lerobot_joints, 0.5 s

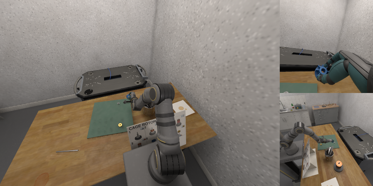R joints 15 44 21 114 10 -48 20, 613 53 182, 61 36 -71, 76 -53 38, 16, tips 13 18 105, 13 56 106, 6 38 53. Torso joints 592. Base. Camera 17 135 817, 67 -21 -71, -30 -95 0
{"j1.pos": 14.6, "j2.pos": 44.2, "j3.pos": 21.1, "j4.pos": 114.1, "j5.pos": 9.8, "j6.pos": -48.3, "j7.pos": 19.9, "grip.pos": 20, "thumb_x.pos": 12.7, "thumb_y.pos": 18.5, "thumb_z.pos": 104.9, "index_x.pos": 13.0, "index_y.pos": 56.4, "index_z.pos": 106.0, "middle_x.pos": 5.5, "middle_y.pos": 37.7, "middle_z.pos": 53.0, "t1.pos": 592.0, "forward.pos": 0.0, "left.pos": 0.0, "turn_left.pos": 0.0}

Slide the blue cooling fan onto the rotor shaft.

{"j1.pos": 37.6, "j2.pos": 46.1, "j3.pos": 19.1, "j4.pos": 102.8, "j5.pos": -42.1, "j6.pos": -45.1, "j7.pos": 50.1, "grip.pos": 0, "thumb_x.pos": 13.7, "thumb_y.pos": 34.5, "thumb_z.pos": 101.1, "index_x.pos": 14.5, "index_y.pos": 40.2, "index_z.pos": 101.1, "middle_x.pos": 5.5, "middle_y.pos": 37.8, "middle_z.pos": 53.0, "t1.pos": 592.0, "forward.pos": 0.0, "left.pos": 0.0, "turn_left.pos": 0.0}
